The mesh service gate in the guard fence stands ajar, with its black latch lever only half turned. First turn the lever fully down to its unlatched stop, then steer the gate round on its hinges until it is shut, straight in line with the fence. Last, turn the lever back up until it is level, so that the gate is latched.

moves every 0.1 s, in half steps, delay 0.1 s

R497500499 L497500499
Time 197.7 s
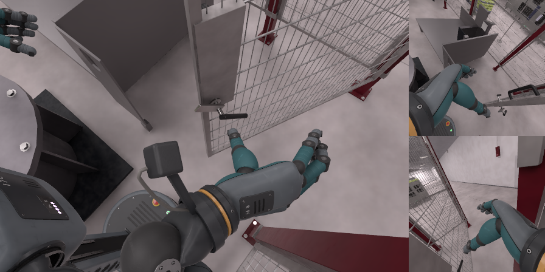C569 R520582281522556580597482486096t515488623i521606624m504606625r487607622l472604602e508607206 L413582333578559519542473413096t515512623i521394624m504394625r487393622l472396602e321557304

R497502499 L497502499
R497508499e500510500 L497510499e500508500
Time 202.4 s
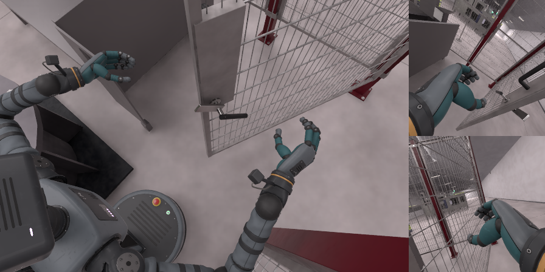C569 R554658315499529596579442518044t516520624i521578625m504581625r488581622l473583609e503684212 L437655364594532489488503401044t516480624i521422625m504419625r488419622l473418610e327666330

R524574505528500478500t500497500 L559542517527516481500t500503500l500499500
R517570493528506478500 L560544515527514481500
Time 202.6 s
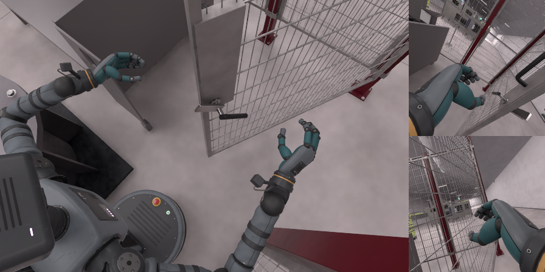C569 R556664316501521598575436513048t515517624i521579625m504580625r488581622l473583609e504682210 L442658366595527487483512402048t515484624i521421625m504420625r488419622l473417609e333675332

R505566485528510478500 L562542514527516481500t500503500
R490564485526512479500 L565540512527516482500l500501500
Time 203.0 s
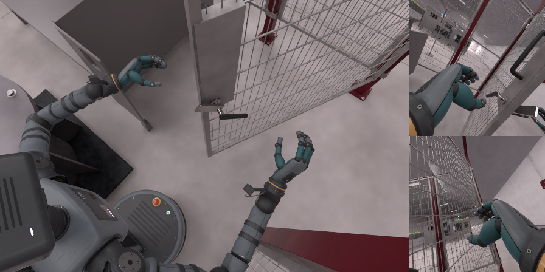C569 R555680311514498599562422490052t515514624i521580626m504580625r488581622l473583609e499691212 L459669369596517478473537411052t515486624i521420626m504420625r488419622l473417610e345687334

R467554472524518479500 L574538511527516481500
R459550469523520482500 L578536511527516482500
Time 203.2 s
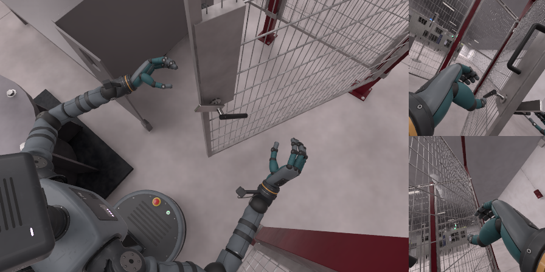C569 R553684309519491598556420481052t515513624i521580626m504580625r488581622l473583609e496697214 L466672369596513474471545416052t515486624i521420626m504420625r488419622l473417609e353687337

R452548466521522483500 L581530508526516483500
R444546462522524485500 L579526503521516487500
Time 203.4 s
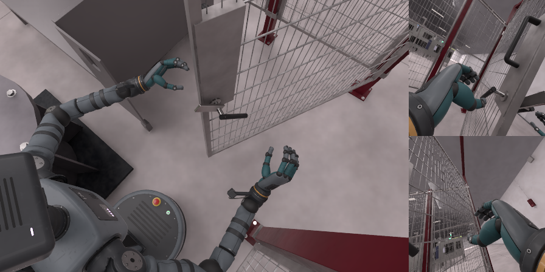C569 R548689305527482595549418470052t515513624i521580626m504580625r488581622l473583609e491702215 L475676370595510469469555423052t515486624i521420626m504420625r488419622l473417609e363685340

R437542461522524485500 L565520500516512491500e590484513
R431538459523524487500 L545512499510508494500e569486506
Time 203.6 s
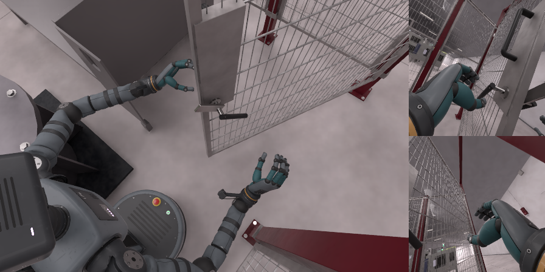C569 R542694300535472590541418459052t515513624i521580626m504580625r488581622l473583609e485707216 L483678370593509465467561428052t515486624i521420626m504420625r488419622l473417609e373683342

R424536455521526489500 L522504500505504496500e539492501
R421532454523526493500 L504500498502500499500
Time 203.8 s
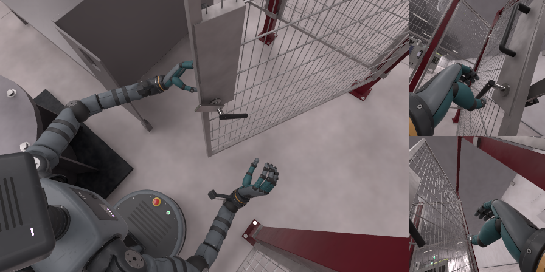C569 R532700293544462581531421447052t515513624i521580626m504580625r488581622l473583609e479712216 L487679370592508463467564431052t515486624i521420626m504420625r488419622l473417609e377682342

R421526454524524495500 L497498499
R426522457520522496500
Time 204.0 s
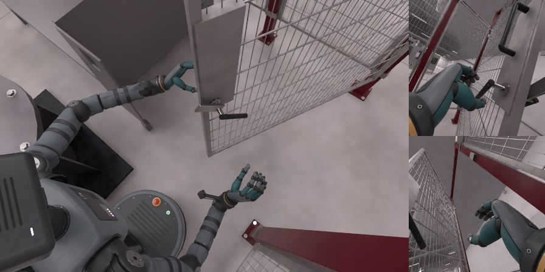C569 R523703288551455573525426438052t515513624i521580626m504580625r488581622l473583609e472715216 L486679370593508463467564430052t515486624i521420626m504420625r488419622l473417609e377682342

R443516465516518498500
R459508473513512499500
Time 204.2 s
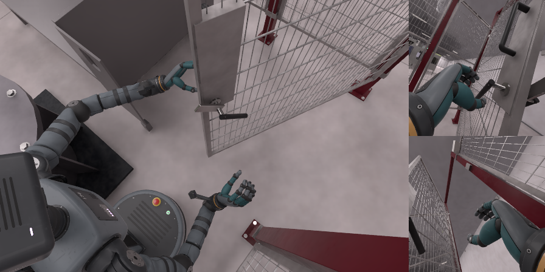C569 R519704285555452569521428433052t515513624i521580626m504580625r488581622l473583609e467718216 L486679370593508463467564430052t515486624i521420626m504420625r488419622l473417609e377682342

R477502486507506501500
hold
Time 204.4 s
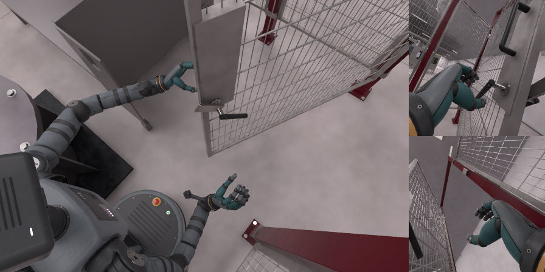C569 R516704283557451566519430431052t515513624i521580626m504580625r488581622l473583609e464718215 L486679370593508463467564430052t515486624i521420626m504420625r488419622l473417609e377682342

R500498500502500499500
hold
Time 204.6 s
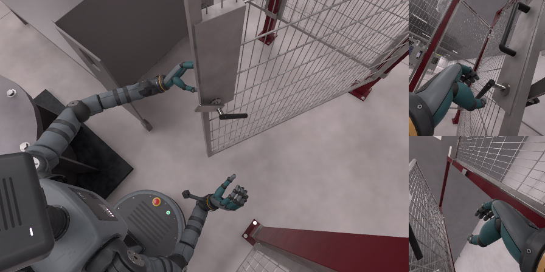C569 R516704283557450565519431430052t515513624i521580626m504580625r488581622l473583609e464718216 L486679370593508463467564430052t515486624i521420626m504420625r488419622l473417609e377682342

hold
hold
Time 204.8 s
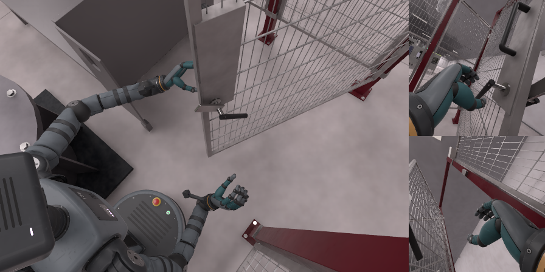C569 R516704283557450565519431430052t515513624i521580626m504580625r488581622l473583609e464718216 L486679370593508463467564430052t515486624i521420626m504420625r488419622l473417609e377682342

hold
R499498498 L497498497
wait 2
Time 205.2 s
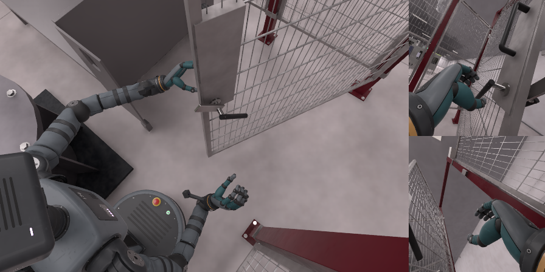C569 R516704283557450565519431430052t515513624i521580626m504580625r488581622l473583609e464718216 L486679370593508463467564430052t515486624i521420626m504420625r488419622l473417609e377682342

L498498496
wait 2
L516504496504502498500t500494500i500506500m500506500r500506500l500504500
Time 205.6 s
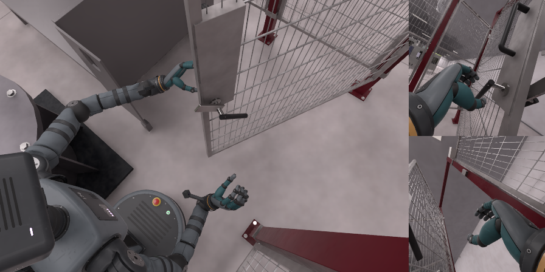C569 R516704283557450565519431430052t515513624i521580626m504580625r488581622l473583609e464718216 L486679370593508463467564430052t515486624i521420626m504420625r488419622l473417609e377682342

L535508495506504498500t500489500i500511500m500511500r500511500l500510500
L548508491505506496500t500488500i500512500m500512500r500512500l500511500e568488492
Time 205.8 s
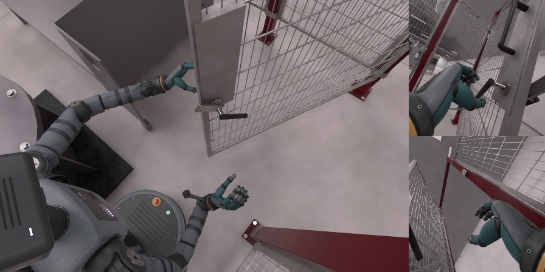C569 R516704283557450565519431430052t515513624i521580626m504580625r488581622l473583609e464718216 L491680369592508462466566433037t515479624i521428626m504428625r488427622l473424610e382682342

L551508488505506496500t500490500i500513500m500512500r500512500l500510500
L547506487506504498500t500490500i500513500m500512500r500512500l500511500
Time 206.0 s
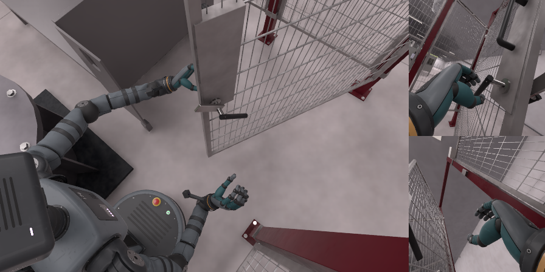C569 R516704283557450565519431430052t515513624i521580626m504580625r488581622l473583609e464718216 L496681368591507460466567434027t515475624i521433626m504433626r488432622l473429610e390681340

R497498497 L540508488t500490500i500506500m500505500r500508500l500511500
L532504489502500499500t500494500i500504499r500506500l500506500
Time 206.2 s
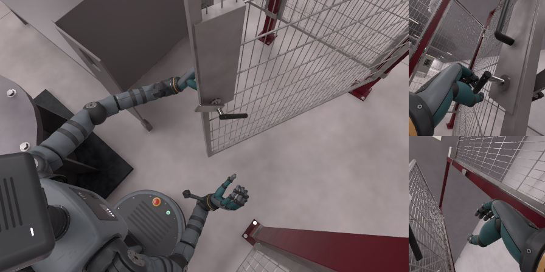C569 R516704283557450565519431430052t515513624i521580626m504580625r488581622l473583609e464718216 L501682367591508459465568436014t515469624i521440626m504438626r488439622l472436610e397680338

L521504489t501494498i500504498m500502499r500505500l500505500
L510502492t502479491i499515495m500509497r500504498l500502500
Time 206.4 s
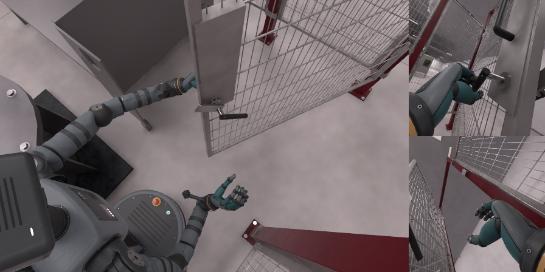C569 R516704283557450565519431430052t515513624i521580626m504580625r488581622l473583609e464718216 L503682367591508459466569436010t515465624i521442625m504438625r487440622l472439610e400680337

Lt504468484i499520492m500513495r501507497
L495504498495500509500t504470483i499518492m501511495r501507497l500505500e485488510
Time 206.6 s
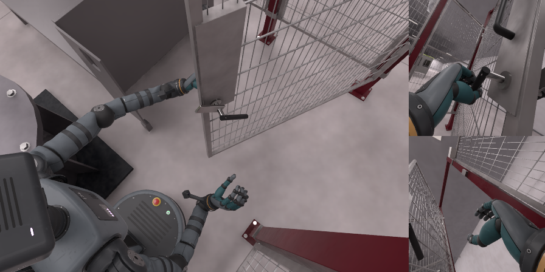C569 R516704283557450565519431430052t515513624i521580626m504580625r488581622l473583609e464718216 L504683366591508459465569436000t516458621i521449623m504445623r487439622l472441610e401680336

L491506499490500519500t503475487i499513494m501506498r501506498
L486510497488500524500t503478489i498512495l500505499
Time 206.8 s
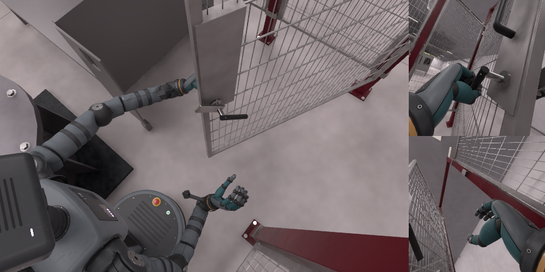C569 R516704283557450565519431430052t515513624i521580626m504580625r488581622l473583609e464718216 L503684366590514459460563433000t515455620i524450623m505448623r488438622l472445610e397678339

L483512496485500528500t503483492i498511496r500505498l500503499
L484510492484500530500t503489496i496508498m500503500r500505498l500503500
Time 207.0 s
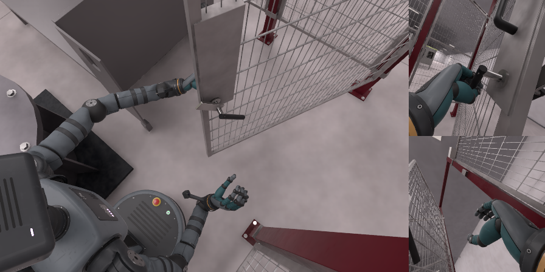C569 R516704283557450565519431430052t515513624i521580626m504580625r488581622l473583609e464718216 L502685365588521458454554430000t514455620i521449624m505448623r487438622l472446609e392676342

L485508491485500532500t502494499i499507498m500502500r500504499l501502500
L485508491486502529500t502498500i500505498m499501500r501504499
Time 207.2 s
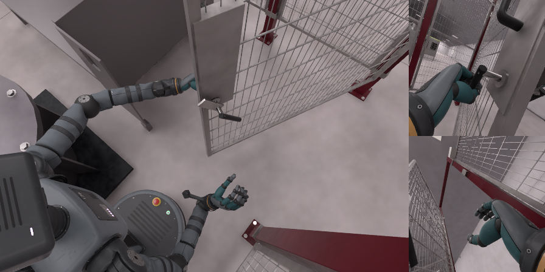C569 R516704283557450565519431430052t515513624i521580626m504580625r488581622l473583609e464718216 L501686365586527457449547428000t514456621i521449625m505448624r487437622l471446610e388672344

L485508489486502529500t502499501i500504499m499500501r501503499
L483508490484500530500t502500501i500503500
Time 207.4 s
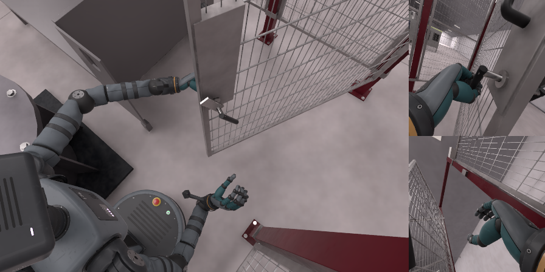C569 R516704283557450565519431430052t515513624i521580626m504580625r488581622l473583609e464719216 L499688364582534455444537426000t514457622i521449625m504448624r488437623l472447609e386667346

L483506490486500529500t501502501i499502500r500503499
L483504490486500529500t501502501i499503499r500502499
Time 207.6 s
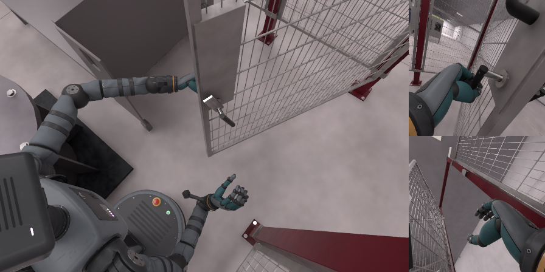C569 R516704283557450565519431430052t515513624i521580626m504580625r488581622l473583609e464719216 L497689363578541453440526424000t514458623i521448626m504448625r488437622l472447609e385660347

L483504490486500529500t501503501
L483504490486500529500i500503499
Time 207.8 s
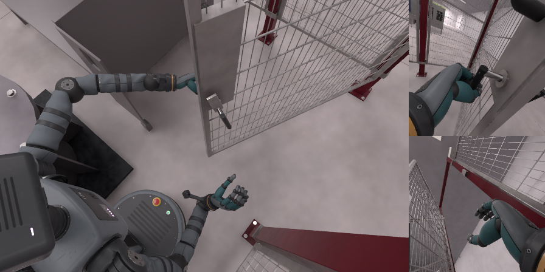C569 R516704283557450565519431430052t515513624i521580626m504580625r488581622l473583609e464719216 L496689362573547451438515423000t514459623i521448626m504448625r488437622l472447609e386650347

L480502489486502529500t501504501i500494499m500494500r500506499l500491500
L481500490488502529500i500493500m500493501r500507499
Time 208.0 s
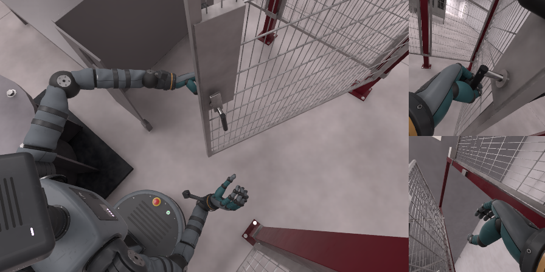C569 R516704283557450565519431430052t515513624i521580626m504580625r488581622l473583609e464719216 L494690361568552448437504422000t515461624i521447625m504447625r488437622l472446609e389641345

L484498492489500526500i500492500m501493501
L486498493491500521500i500497500m500498500r500509498l500499500
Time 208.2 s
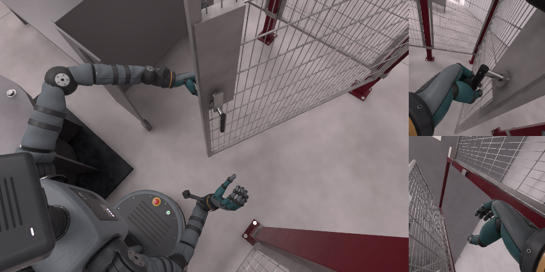C569 R516704283557450565519431430052t515513624i521580626m504580625r488581622l473583609e464719216 L492690360562557445438493422007t515463624i521441625m504440626r487433625l472439609e393633342

L487502490493500516500i500501500m500501500r501513496
L494504481e506498498
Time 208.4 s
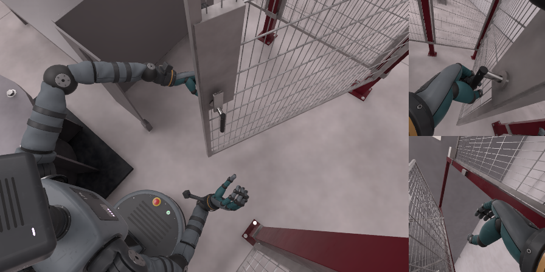C569 R516704283557450565519431430052t515513624i521580626m504580625r488581622l473583609e464719215 L492689360560558445438489422008t515463624i521441625m504440626r487431625l472440609e394631340

L504504466499498503500m500503499r501518495e503502501
R497498499 L516504444500496500500m500503499r501520494e506502500
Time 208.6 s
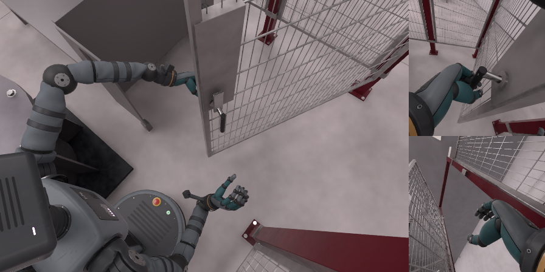C569 R516704283557450565519431430052t515513624i521580626m504580625r488581622l473583609e464718216 L493689359560558446439489421007t515463624i521442625m504441626r487431625l472440609e393631341

L526504427499496498500m500503499r501522493e514504497
L537504410497496499500m500503499r502523492
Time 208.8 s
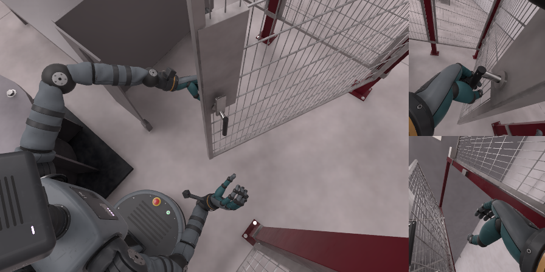C569 R516704283557450565519431430052t515513624i521580626m504580625r488581622l473583609e464718216 L496689353562558448441491420006t515463624i521443625m504442625r486433625l472440609e393631341

R499498498 L544504400497494499500r503523491
L544504396498492501500m501500500r503523490e532530498
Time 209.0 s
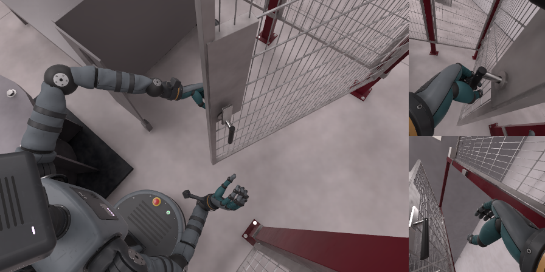C569 R516704283557450565519431430052t515513624i521580626m504580625r488581622l473583609e464719215 L501690344564558450444492418005t515463624i521443625m504444625r486436624l472440609e396632340

L545504398496492502500m500499500r503523489
L544502400496492502500r502523488
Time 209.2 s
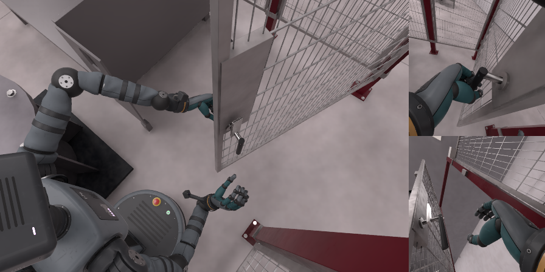C569 R516704283557450565519431430052t515513624i521580626m504580625r488581622l473583609e464719215 L507690334566558452447491416005t515463624i521443625m504444625r487438624l472440609e400636340

L544502402498492501500r503523487
L546502401498492501500r504523487e563532470
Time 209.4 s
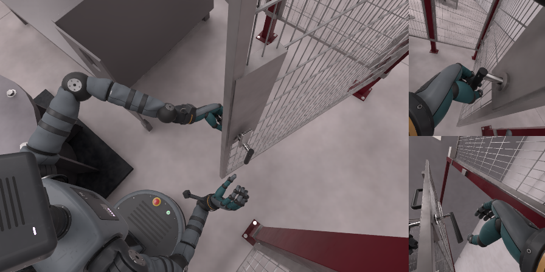C569 R516704283557450565519431430052t515513624i521580626m504580625r488581622l473583609e464719215 L513690325568558455450492414006t515463624i521443625m504443625r486440622l472440609e405639338

L547500399496492502500
L552494399496492500500r499522488
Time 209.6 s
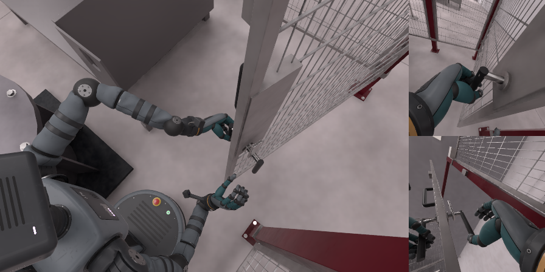C569 R516704283557450565519431430052t515513624i521580626m504580625r488581622l473583609e464719216 L520691314570558458454492412005t515463624i521443625m504443625r491441621l472440609e412642334

L553494401497492499500e572534443
L552496405498492501500e568550438
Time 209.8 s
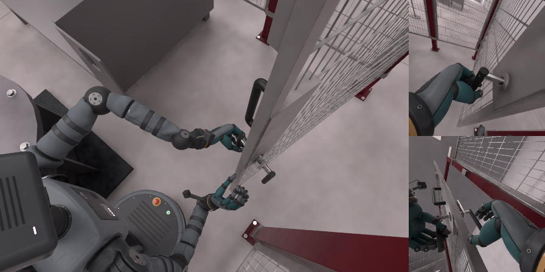C569 R516704283557450565519431430052t515513624i521580626m504580625r488581622l473583609e464718216 L526690307572557460456493410005t515463624i521443625m504443625r485441621l472440609e420645328

L549500409496492502500e560560435
L542500416494492502500r506521489e550558432
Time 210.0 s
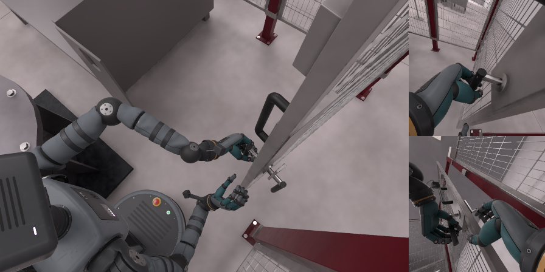C569 R516704283557450565519431430052t515513624i521580626m504580625r488581622l473583609e464718216 L532690300573558463460493409005t515463624i521443625m504443625r484443621l472440609e426651321

L532502429494494502500e541540436
L519500447496496502500
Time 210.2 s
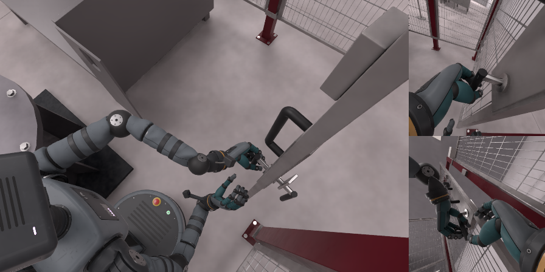C569 R516704283557450565519431430052t515513624i521580626m504580625r488581622l473583609e464719215 L538691292574558465462492408006t515464624i521443625m504443625r490442621l472440609e431655314

L510496461
L501494476
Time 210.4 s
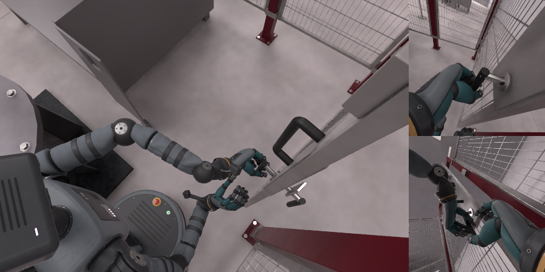C569 R516704283557450565519431430052t515513624i521580626m504580625r488581622l473583609e464719215 L540691290574558466463492407006t515464624i521443625m504443625r490442621l472440609e433656311

L493494483
hold
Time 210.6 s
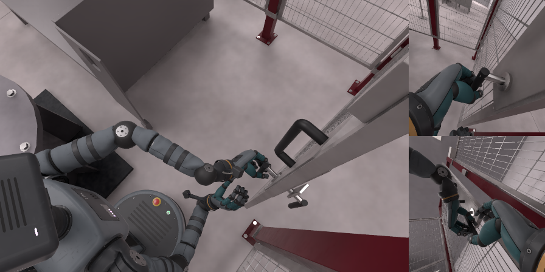C569 R516704283557450565519431430052t515513624i521580626m504580625r488581622l473583609e464719215 L540691290574558466463492407006t515464624i521443625m504443625r490442621l472440609e433656310

Lr500520489
Lt500503500i500497500m500496500r499517490l500497500
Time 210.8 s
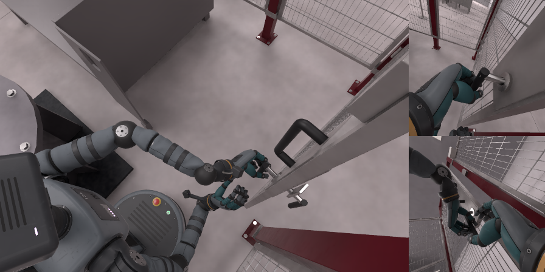C569 R516704283557450565519431430052t515513624i521580626m504580625r488581622l473583609e464719215 L540690290574557466463492407006t515464624i521443625m504443625r488442621l472440609e433656310

Lt500510500i500491500m500490500r501515490l500492500
Lt500516500i500486500m500486500r503504493l500491500
